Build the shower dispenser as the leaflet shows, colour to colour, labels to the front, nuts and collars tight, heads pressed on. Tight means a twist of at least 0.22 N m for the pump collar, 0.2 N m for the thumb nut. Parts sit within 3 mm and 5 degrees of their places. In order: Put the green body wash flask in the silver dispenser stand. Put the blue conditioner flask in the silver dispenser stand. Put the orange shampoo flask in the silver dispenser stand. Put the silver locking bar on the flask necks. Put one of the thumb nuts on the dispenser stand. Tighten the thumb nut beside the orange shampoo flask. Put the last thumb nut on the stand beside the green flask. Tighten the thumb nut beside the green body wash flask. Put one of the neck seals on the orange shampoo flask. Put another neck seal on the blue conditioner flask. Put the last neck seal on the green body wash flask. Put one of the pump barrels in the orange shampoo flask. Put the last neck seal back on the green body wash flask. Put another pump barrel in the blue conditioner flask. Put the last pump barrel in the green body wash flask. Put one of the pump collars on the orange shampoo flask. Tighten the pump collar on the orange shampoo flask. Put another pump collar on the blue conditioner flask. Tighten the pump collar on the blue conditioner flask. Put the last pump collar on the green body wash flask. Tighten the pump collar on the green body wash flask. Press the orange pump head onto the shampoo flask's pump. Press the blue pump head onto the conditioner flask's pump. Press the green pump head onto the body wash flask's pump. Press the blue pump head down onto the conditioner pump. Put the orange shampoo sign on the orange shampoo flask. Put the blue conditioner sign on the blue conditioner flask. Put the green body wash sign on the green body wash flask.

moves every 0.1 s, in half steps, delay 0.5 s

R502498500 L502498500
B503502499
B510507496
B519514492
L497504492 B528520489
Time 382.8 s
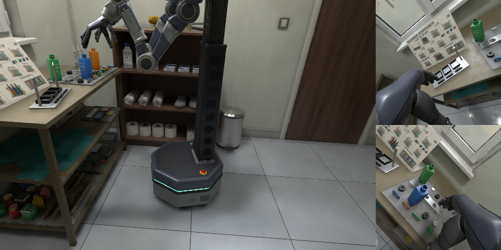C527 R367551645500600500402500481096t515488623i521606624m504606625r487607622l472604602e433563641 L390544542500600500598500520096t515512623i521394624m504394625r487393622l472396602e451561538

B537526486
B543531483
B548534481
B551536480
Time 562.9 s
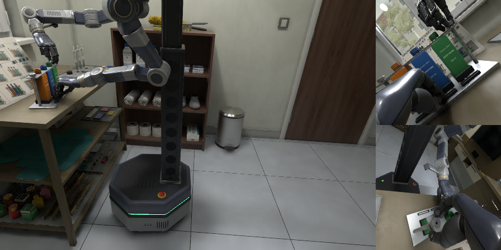C527 R320569560500600500578500437028t515526625i524568626m507569625r490540566l479539560e359518616 L341603527442582500582558500000t512452622i521451625m504447627r488453621l472451610e467565506

R504498498500606500500t504529488i497485495m500488495r500500497l501501497e558530590
R502498498498606502500
R502498496498600502500i497484494r500500497l500500498
R502498496498594500500t505528488i498485495m499488495r500500497l500500498e541500550
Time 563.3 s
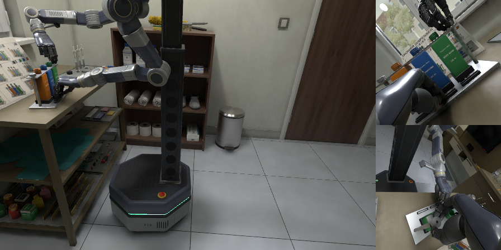C527 R320569560500600501561501421017t514532624i524564625m506564624r491540564l479539558e362520623 L341603527442582501582558500000t512452622i521451625m504447627r488453621l472451610e467565506

R502498496498590500500e530496535
R500498496500586500500t504526489i498487495m499490496r499501497l500501498
R500498496500584500500t504525490m500491496l500501498e506506503
R500500498500584500500
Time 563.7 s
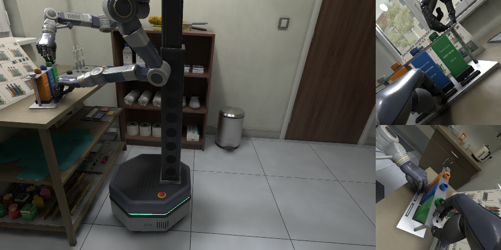C527 R320569561499600501487501401016t514532624i523564625m507563624r491540561l479540555e375526640 L341603527442582500582558500000t512452621i521451625m504447627r488453621l472451610e467566507

R498498498500586500500
R498498498500594500500i498488496r500502499l500501499
R498500498502602500500e455516434
R498498498502608502500
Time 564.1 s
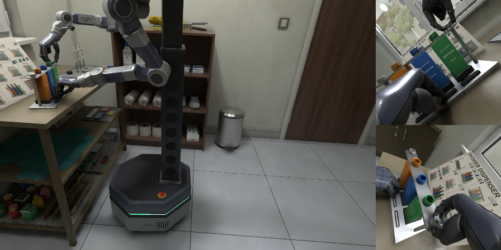C527 R320569560500600501429500429016t515532624i524563625m506563624r490540557l479540552e379526645 L341603527442582500582558500000t512452621i521451625m504447627r488453621l472451610e467566507

R496498498502610502500e446510403
R498498500502586500500
R498498500502542500500
R498498502502512500500
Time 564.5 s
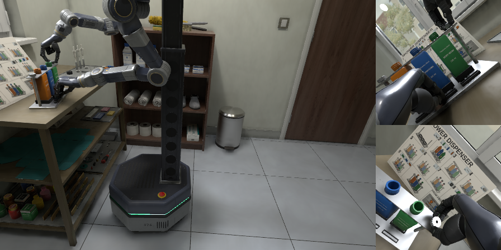C527 R321569560501600499400500491016t515531624i524563625m506563624r490542556l478541551e374530636 L341603527442582500582558500000t512452621i521451625m504447627r488453621l472451610e467565506

R498498502
hold
Rt503514496i499494498m500496498
R496498502502496500500t499500500i500500501m500499500
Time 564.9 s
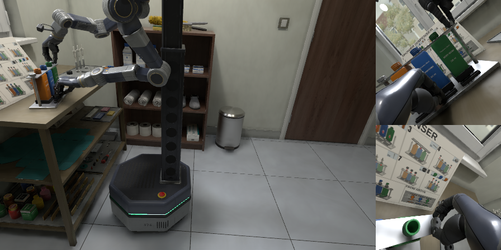C527 R321569560499600499412500548016t513531624i524562624m506563624r490542556l478542551e366532621 L341603527442582501582558500000t512452621i521451625m504447627r488453621l472451610e467566507

R496498502502472500500t500499500i500502500m500501500
R498500502502436498500t500498500i500503500m500503500e524486560
R500500502502410498500t501499499i500505500m500505500
R502500504502402498500t500493499i500508500m500508500r500499502l500499501e545484580
R502500504502402500500t501493499m500506501r500497503l501497503
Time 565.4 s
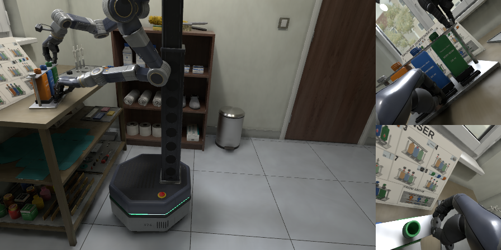C527 R320569560499600499412500548017t513530624i524562624m506563624r490542556l478542551e366532622 L341603527442582500582558500000t512452621i521451625m504447627r488453621l472451610e467566507

R502500502500404500500t501495500i500505500m500504501r500499506l501498505
R502500500500408500500i500502501m500502501r500499504e523466542
R500500500500414500500r500500503l500500502
R500500500500418498500r500500502l500500502
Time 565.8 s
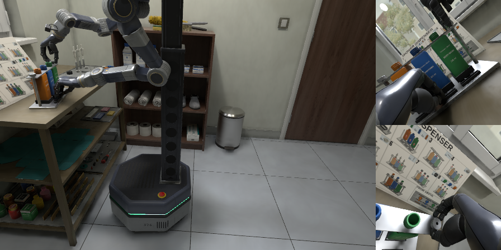C527 R320569560500600500400500499026t514526624i524566625m506567624r490542556l478542551e374529636 L341603527442582501582558500000t512452621i521451625m504447627r488453621l472451610e467565507

R500500500500416498500t500501500r500500502
R500500500500414500500r500500502
R500498498500412500500r500500502l500500502
R502498498500406500500r500500502e454494447
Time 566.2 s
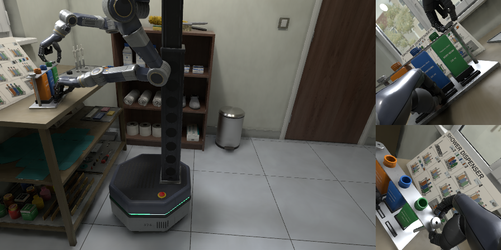C527 R320569560499600501424500435037t515520624i524572625m506572625r490540562l479539556e379524645 L341603527442582500582558500000t512452621i521451625m504447627r488453621l472451610e467565507

R502498498500402498500r500500502
R502498498500402500500l501500501e444474423
R502500498500402500500e447464417
R502500498500404500500e450460409
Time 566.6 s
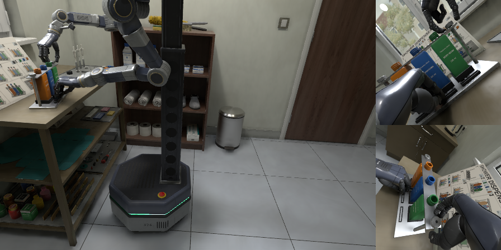C527 R320569561500600501478501402037t515521624i524572626m506572625r490540564l479539557e374525640 L341603527442582500582558500000t512452621i521451625m504447627r488453621l472451610e467565507

R502498498500432500500
R502498500502472500500
R502500502
hold
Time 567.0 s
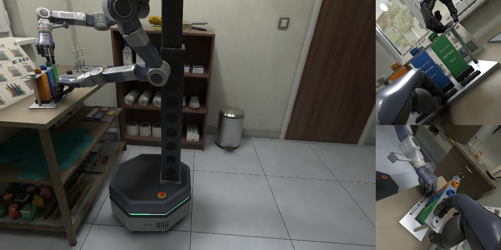C527 R320569560500600500550500413036t515521624i524572626m506572625r490540566l479539559e363519624 L341603527442582500582558500000t512452622i521451625m504447627r488453621l472451610e467565507

Ri500497500m500499501
Rt500509501i500489500m500490501
R502500498500504500500t500511501i500489500m500488500
R502500500500510500500t500511500i499493499m500493499
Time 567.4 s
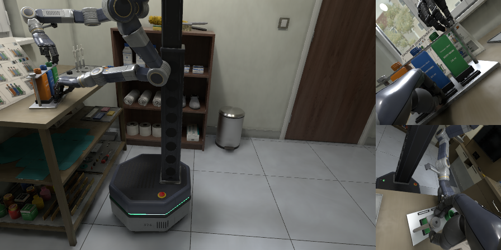C527 R320569560500600500580500439036t515521624i524572626m506572625r490540566l479539559e359516616 L341603527442582501582558500000t512452621i521451625m504447627r488453621l472451610e467565507

R502500500500516500500t500505499i499498499m500496499
R502500500500544502500t501506498i499495499m500496498r500500499
R502500502500582502500t502514496i499491498m500491497r500500497l500500498e539520582
R502500502500602500500t504523492i498487496m499489495
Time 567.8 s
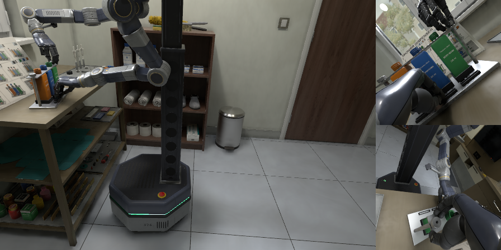C527 R320569560500600500579500439027t515525624i524566626m506567626r490540566l479539559e359516616 L341603527442582500582558500000t512452621i521451625m504447627r488453621l472451610e467565507

R500498502500608500500t504524491i498486495m499488495r500500497l501500497e560520588
R500498500498604502500t505523492m499488495r500500497
R500498500498596502500t505521493r500500497l501500497e544494560
R500498498498590500500t504520494i497487496m500489496r500500497
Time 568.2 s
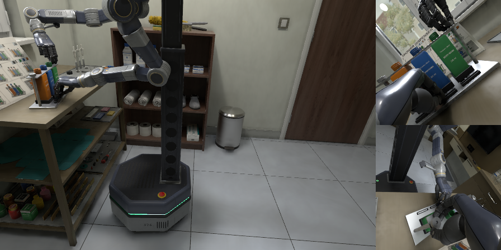C527 R320570560500600501561501420019t514529624i524563626m506563625r490540566l479539559e364519626 L341603527442582501582558500000t512452622i521451625m504447627r488453621l472451610e467565507

R502498498500584500500t504519494i497488496m500491496r500500497l500500498
R502500500500580500500t503517495i497489497m500492497l500500498e512492515
R502500500500578500500t503516495i498491497m500493497r500501497
R502500500500580500500t503514496m500494498l500501498
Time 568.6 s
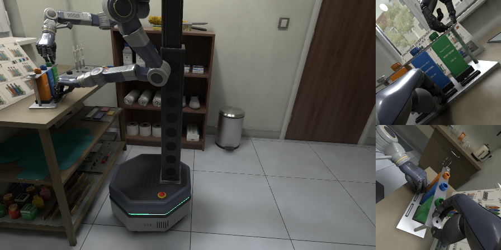C527 R320570560500600501486501401016t514531624i525562625m506562625r490540562l480539556e375521642 L341603527442582500582558500000t512452621i521451625m504447627r488453621l472451610e467565507

R500500498500582502500t503512497i498492498m500494498
R500500498500590502500r499501499
R500500498500602500500m500495498l500501499e453516433
R498500498500608500500t503512497r499501499
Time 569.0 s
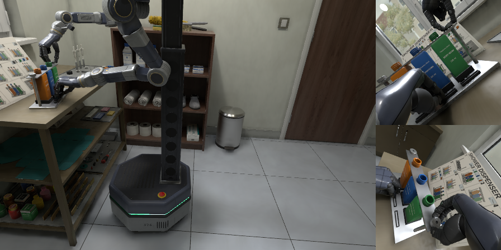C527 R320570560500600500431500428016t514530624i525562626m506561625r491540559l479539553e378519646 L341603527442582500582558500000t512452621i521451625m504447627r488453621l472451610e467565507

R498500498502606500500t503511497i499493498m500496498r500502499l500501499e448516403
R500500500502572500500t503511497i499495498m500497499 Le499504492
R500500500502530500500t503511497l500501500
Rt504512497
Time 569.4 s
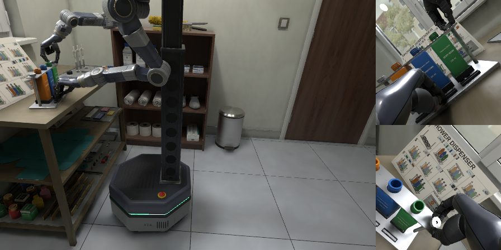C527 R320569560500600500401500485017t514529625i524562626m506561625r490541557l479540552e371522637 L341603527442582500582558500000t512452621i521451625m504447627r488453621l472451610e467565507

Rt504515496i499494498m500496498
Rt504514496
R500500498502496500500t501506499i499498500m500498500
R500498498502490500500t500499500i500501500m500501500
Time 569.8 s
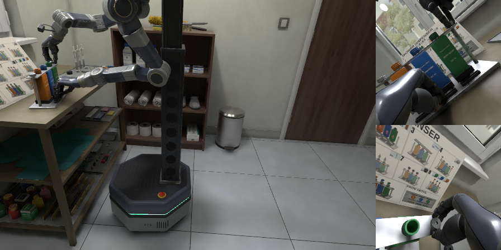C527 R320569560499600500411500546018t514528625i524561626m506561625r490543556l478541551e364525624 L341603527442582501582558500000t512452621i521451625m504447627r488453621l472451610e467566506

R500498500500458498500t500498500i500502500m500502500
R500500500500418498500t500497500i500503500m500503500e536486577
R500500500500398500500t500496500i500504500m500504500
R502498500500394500500t500492500i500510500m500510500r500498503l501498502e551478581
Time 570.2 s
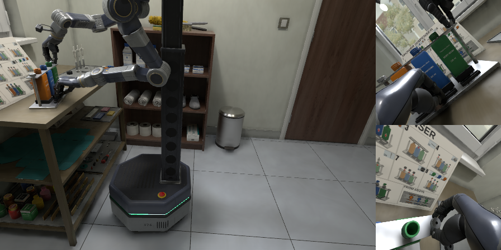C527 R320570560499600500412499547017t514528624i524561625m506561625r490543556l478542551e364525623 L341603527442582500582558500000t512452621i521451625m504447627r488453621l472451610e467566506

R504498498500400498500t501496500r500497504l500499503e539464562
R502498498500412498500r500498506l501498506e525462542
R500500500498420500500l500500504
R500498500498422500500l500500502
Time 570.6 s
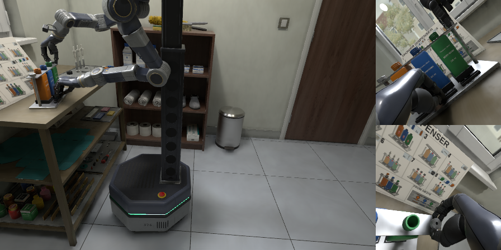C527 R320570560500600501400500506024t514525625i524564626m506563625r490543556l478542551e371523636 L341603527442582501582558500000t512452621i521451625m504447627r488453621l472451610e467566506

R500498500498422500500i499500500r500500502l500500502
R500498498498422498500r500500502
R502498496498416498500r500500502
R502498496500410500500r500500502l500500501e465512455
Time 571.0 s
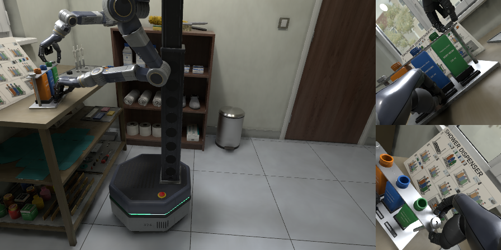C527 R320570560500600502421501439037t514520625i524573626m506573625r490540561l479540555e377516646 L341603527442582500582558500000t512452621i521451625m504447627r488453621l472451610e467566506

R502498498500404500500r500500502
R502498500500398500500
R502500498500394500500l501499501e442476410
R502500498500398500500e444458403
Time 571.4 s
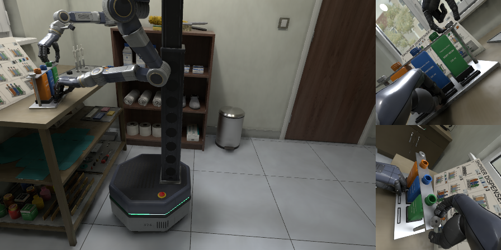C527 R320569560500600501469501405037t515520625i523573626m506573625r490540564l478540558e375520643 L341603527442582500582558500000t512452621i521451625m504447627r488453621l472451610e467566506

R502498498500434500500
R502498500502474500500
hold
hold
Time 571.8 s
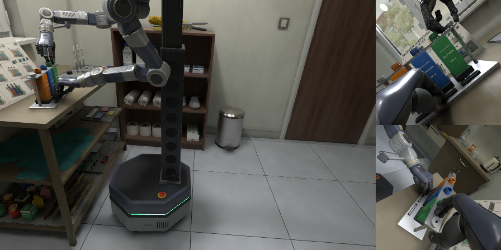C527 R320569560500600500541500409037t515520625i523573626m506572625r490540566l478540559e364518627 L341603527442582500582558500000t512452621i521451625m504447627r488453621l472451610e467566506

R502500498500504502500t500504500i500496500m500497500
R502500498500506502500t500513500i500488500m500488500
R502500500500510500500t501506499i500497499m500498499
R500500500500522500500t501516496i499492498m500492498r500500498l500500498
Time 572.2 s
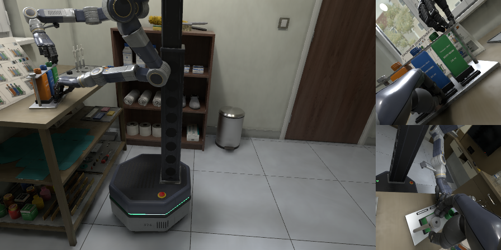C527 R320569560501600500574499433037t515520625i523573626m506573625r490540566l479539559e359514618 L341603527442582501582558500000t512452621i521451625m504447627r488453621l472451610e467566506

R502500500502556500500t500500499i500499500m500495500r499500500l500500501
R502500500502590502500t501511497i500493499m500493499r500500499l500500499e545514586
R504498500500606502500t503522492i499487496m499490496r500500497l500501498
R502498500498606502500t505532487i498483494m499487493l501500497e557502582
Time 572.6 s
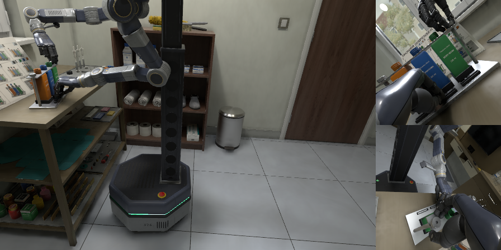C527 R320569560500600500572500430024t515527625i523566626m506566626r490540566l479539559e360515620 L341603527442582500582558500000t512452621i521451625m504447627r488453621l472451610e467566506

R502498498498596500500r500500497l501501497
R502498498498584500500m500487494r500500497l501501498
R502498498498578502500i497484494l500500498
R502498496500574502500r500500497l500500498
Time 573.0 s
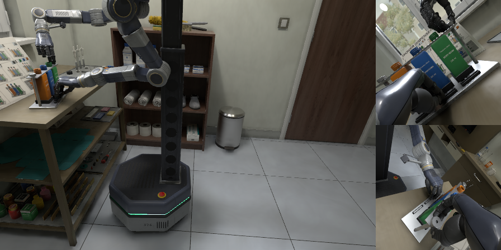C527 R320570560500600502530502404018t514530623i524564625m506563625r490540565l479539559e368518635 L341603527442582501582558500000t512452621i521451625m504447627r488453621l472451610e467566506

R502498498500570500500t505528489i497485495m499488495l500500498
R500498498498570500500t505527489i497486495m499489495r500501497l500501498
R500500496500576500500t506525491i497487496l500501498
R500500496500580500500t506524491m499490496
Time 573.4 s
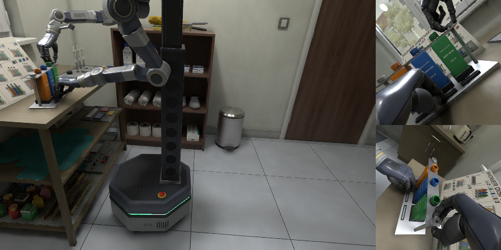C527 R320570561500600501461501408016t514532623i525563625m506562624r490540561l479540555e376514646 L341603527442582500582558500000t512452621i521451625m504447627r488453621l472451610e467566506

R498498496500586500500t506523492i497488496m500491496r500501499l500501499
R498500496500598500500t505522492l500501499e453520435
R498500498502608502500i498489496m500493497
R498500498502610502500t504522492r499501499e447522399
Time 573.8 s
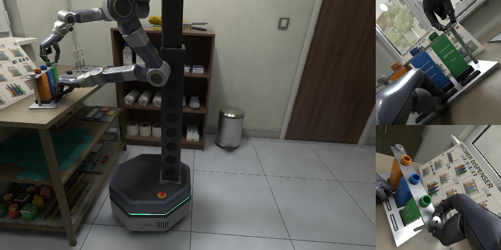C527 R320570561500600500419500441016t514531624i525563625m506562624r490540558l479541553e375510646 L341603527442582500582558500000t512452621i521451625m504447627r488453621l472451610e467566506

R498500498502590500500i498490497
R498500498502546500500t506524492i498490497r500501499
R500500500502514500500t507525491m500492497
hold
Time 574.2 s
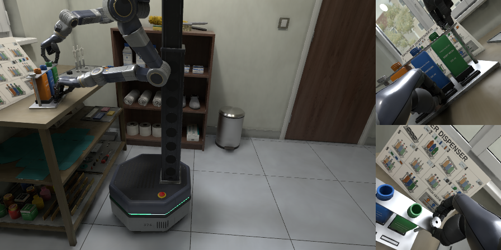C527 R320570560500600499400500506017t515530624i523562625m506561624r490541557l478542551e366515633 L341603527442582500582558500000t512452621i521451625m504447627r488453621l472451610e467566506

hold
R498500498502496500500t503514496i499494498m500495498
R498500498502486500500t500501500i500499500m500499500
R496500500502450498500t500499500i500501500m500501500e517486546
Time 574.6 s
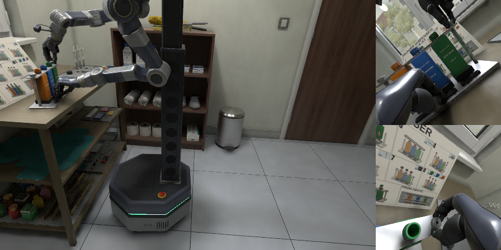C527 R320570560499600500416500554017t513530624i523562625m506562624r490542556l478542551e361518622 L341603527442582501582558500000t512452621i521451625m504447627r488453621l472451610e467566506

R498500498502412498500t500498500i500503500m500503500e535478581
R500500500502394498500t500498500i500505500m500504500e548476591
R502500504500394498500t500495499i500508500m500507500r500499502l500499501
R502500504500404500500t500494499i500507500m500508500r500499504l500498504e545466568
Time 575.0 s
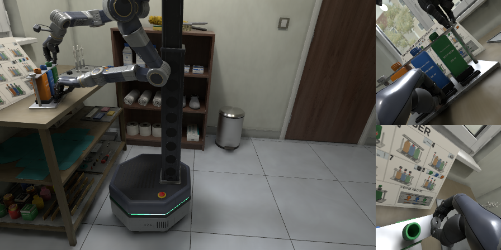C527 R320570560499600500415499552017t514530624i523563625m506562625r490543556l478542551e362518623 L341603527442582500582558500000t512452621i521451625m504447627r488453621l472451610e467566506

R502500502500416500500t501495500l501497504
R502500500500424498500t501498500r500499506l501499505e521474528
R500500500500428500500i501501500
R498500502500432500500t500501500r500499505l500500503
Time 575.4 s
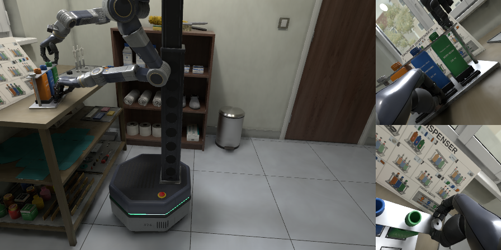C527 R320570560500600501401500490025t514525624i523566625m506565625r490543556l478542551e371513640 L341603527442582501582558500000t512452621i521451625m504447627r488453621l472451610e467566506

R500498500500432498500r500500502
R502498498498428498500m500501501r500500502l500500502
R502498496498422500500e487564469
R502500498500416500500l500500501
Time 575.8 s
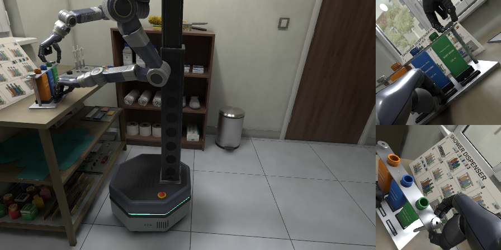C527 R320570560500600501425501433037t515520624i523572625m506572625r490541562l479539556e375507646 L341603527442582500582558500000t512452621i521451625m504447627r488453621l472451610e467566506

R502502500502404500500
R502500500500394500500
R504500498500392500500e442484406
R504498496500404500500e448466409
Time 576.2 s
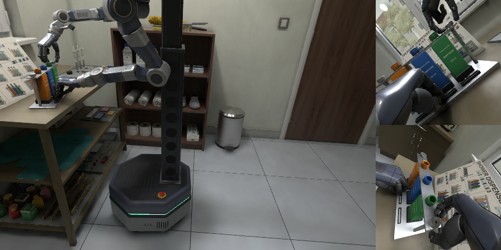C527 R320569560500600500470500405037t515521624i524572625m506573625r490540565l478539559e374517643 L341603527442582500582558500000t512452621i521451625m504447627r488453621l472451610e467566506

R502498496502446500500m501501500
R500498500502484502500
hold
hold
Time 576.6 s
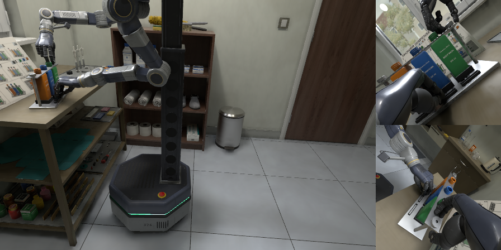C527 R320570560500600500542500409036t515521624i524572625m506571625r490540566l478539559e364518627 L341603527442582500582558500000t512452621i521451625m504447627r488453621l472451610e467566506

hold
Ri500499500m500498500
R502498498500504500500t500509500i500491500m500490500
R502498500500512500500t500511500i500489500m500488500
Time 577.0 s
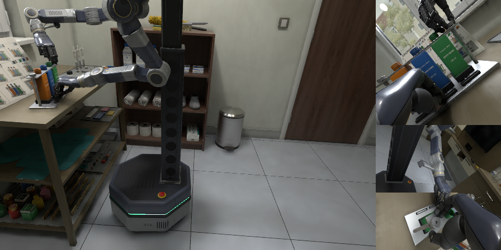C527 R320570560500600500571500429037t515521624i524572625m507573625r490540566l478539559e360515620 L341603527442582501582558500000t512452621i521451625m504447627r488453621l472451610e467566506

R502500500500522500500t500511500i500490500m500494500
R502500500502556500500t500503500m500496500
R502500500502590502500t501509497i499496498m499494497r500500499l501500499e547516584
R502500500498606502500t503521492i497490496m499488494r500500497l501500497e556508591
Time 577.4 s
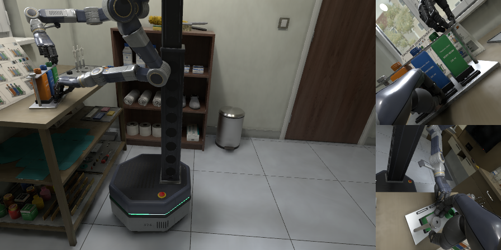C527 R320570560500600500570500429036t515521624i524572625m507572625r490540566l478539559e360515620 L341603527442582500582558500000t512452621i521451625m504447627r488453621l472451610e467566506

R502498500498606500500t504528489i497487495m499486493
R502498498498596500500t504528489i497486495r500500497e543482560
R500498498498586502500t504528489i498485495m499486494r500500497l500500498
R500496498500580502500i498486495m499487494l500500498
